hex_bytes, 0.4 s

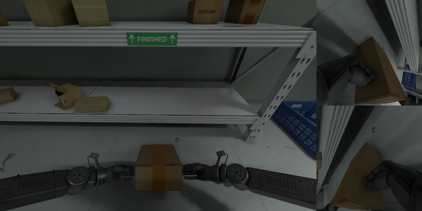R 104 532 265, -100 0 -1, 0 80 59, 0, tips 11 44 101, 17 38 104, 2 40 104, -10 42 102, -23 44 92. L -104 531 261, 100 0 3, 2 -81 -59, 0, tips 11 -42 101, 17 -39 104, 2 -40 104, -11 -42 102, -23 -44 92. Base. Head 0 37. Camera 717, 0 60 80, 100 0 0

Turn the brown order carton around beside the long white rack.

81B7ED8007FC80082CFFF8008008008008008008008008008008008008008008008198117F98078037D3FFF800800800800800800800800800800800800800800800800800800800800
